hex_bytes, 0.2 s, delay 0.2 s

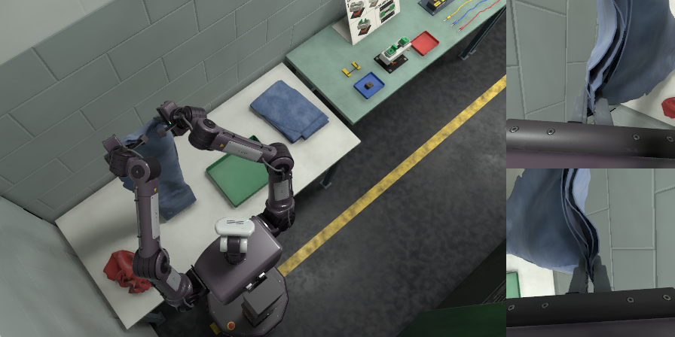R -309 1287 677, -67 67 33, -45 -71 54, 7. L -441 1292 577, -36 74 57, 47 67 -57, 7. Base. Camera 2206, 1 93 36, 100 -1 0

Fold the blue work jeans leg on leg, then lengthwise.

81E874879800800800F3F7B27908637FC7F87F5F4176E7D07F7
